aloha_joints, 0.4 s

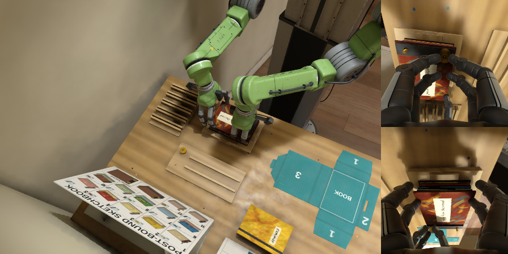R joints -6 -34 52 77 155 118 -44, 363 -104 54, -5 24 -97, -98 -22 -1, 107, tips 18 -61 147, 18 61 146, -18 54 148, -18 -54 148. L joints -31 -21 44 79 135 127 3, 375 24 75, 0 0 -100, 96 30 1, 11, tips 18 13 145, 18 -14 145, -18 -12 145, -18 12 145. Torso joints 839. Base. Camera 779 252 1014, -28 -36 -89, -66 75 -9
[-0.534, -0.373, 0.765, 1.384, 2.348, 2.219, 0.045, 0.09, 0.018, 0.013, 0.145, 0.018, -0.014, 0.145, -0.018, -0.012, 0.145, -0.018, 0.012, 0.145, -0.113, -0.596, 0.902, 1.345, 2.697, 2.055, -0.776, 0.85, 0.018, -0.061, 0.147, 0.018, 0.061, 0.146, -0.018, 0.054, 0.148, -0.018, -0.054, 0.148, 0.839, 0.000, 0.000, 0.000]

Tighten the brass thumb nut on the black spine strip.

[-0.545, -0.430, 0.824, 1.359, 2.369, 2.189, -0.448, 0.11, 0.018, 0.015, 0.146, 0.018, -0.014, 0.146, -0.018, -0.014, 0.146, -0.018, 0.014, 0.146, -0.117, -0.593, 0.897, 1.340, 2.695, 2.051, -0.771, 0.85, 0.018, -0.061, 0.146, 0.018, 0.061, 0.146, -0.018, 0.061, 0.146, -0.018, -0.060, 0.147, 0.839, 0.000, 0.000, 0.000]
